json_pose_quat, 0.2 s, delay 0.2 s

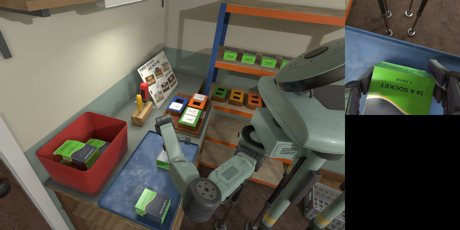R 510 -67 31, -34 10 -94, 9 99 7, 86. Base. Camera 588 548 788, -3 -80 -60, -100 -1 6
{"arm": {"position": [0.510, -0.067, 0.031], "rotation": [0.174, -0.041, -0.983, -0.044], "gripper": 0.086}, "base": [0.000, 0.000, 0.000]}

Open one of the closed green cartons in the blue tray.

{"arm": {"position": [0.499, -0.064, 0.030], "rotation": [0.346, -0.042, -0.933, -0.094], "gripper": 0.077}}
